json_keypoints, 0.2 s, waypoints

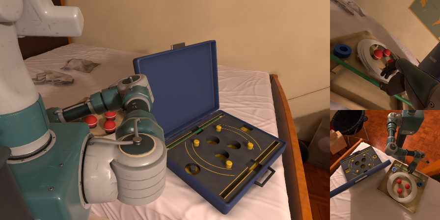R 508 103 70, 22 -10 -97, 88 -41 24, 15, tips 15 32 124, 24 62 125, 6 62 125, -10 40 66, -21 39 59. Base. Camera -210 -179 648, 84 -9 -53, -9 -100 4
{"arm": {"points": [481.9, 115.3, 185.9, 493.0, 110.3, 65.3, 524.0, 95.9, 73.8], "thumb": [14.8, 31.8, 124.0], "index": [24.0, 62.1, 125.4], "middle": [6.4, 61.9, 125.1], "ring": [-10.0, 40.4, 65.8], "little": [-21.0, 39.3, 59.2]}, "base": [0.0, 0.0, 0.000]}

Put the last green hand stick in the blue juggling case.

{"arm": {"points": [481.3, 115.2, 182.3, 491.7, 110.5, 61.5, 523.8, 95.7, 70.3], "thumb": [14.8, 30.7, 124.0], "index": [24.0, 63.1, 125.3], "middle": [6.4, 62.9, 125.0], "ring": [-10.0, 40.4, 65.9], "little": [-21.4, 39.3, 58.5]}, "base": [0.0, 0.1, 0.000]}
